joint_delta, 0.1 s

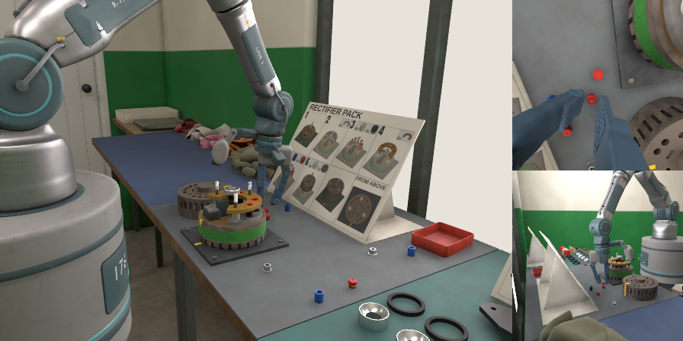R joints -38 50 99 6 34 -53, 453 352 37, -9 1 -100, -99 8 9, 20. Torso joints 255. Camera 328 -632 399, 10 96 -27, 99 -11 0

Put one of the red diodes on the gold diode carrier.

R499507499500495496500
